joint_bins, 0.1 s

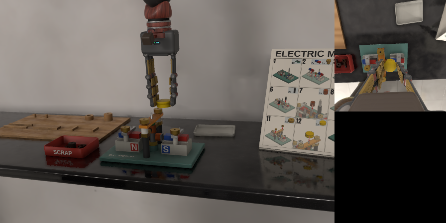R joints 52 30 30 74 0 45 -36, 444 -519 161, 1 -1 -100, -27 -96 1, 38. Torso joints 397. Camera -516 -565 376, 97 4 -26, 3 -100 -5

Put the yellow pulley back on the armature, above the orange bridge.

127 124 130 133 128 126 129 64 128
